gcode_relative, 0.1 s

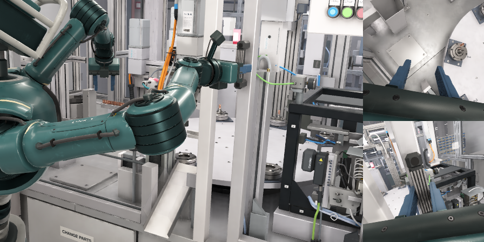R 622 -27 559, 87 49 1, 49 -87 0, 24. L 340 588 399, 5 46 -89, 99 -11 0, 50. Camera 139 -1038 696, 29 92 -25, 95 -29 4

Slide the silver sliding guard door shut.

T1 G91 G1 X-9.1 Y9.3 Z0.0 A0.0 B0.0 C0.0 S1.4
